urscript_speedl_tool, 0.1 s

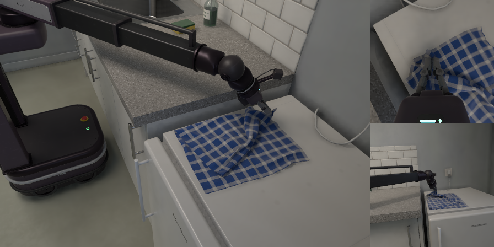R 272 563 701, 68 73 -4, -4 -2 -100, 2. Camera 1473, 2 66 75, 100 -3 0

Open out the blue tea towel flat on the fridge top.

speedl(in_tool([0.113, 0.141, -0.029, -0.44, 0.71, 0.35]), a=5)
rq_move(237)
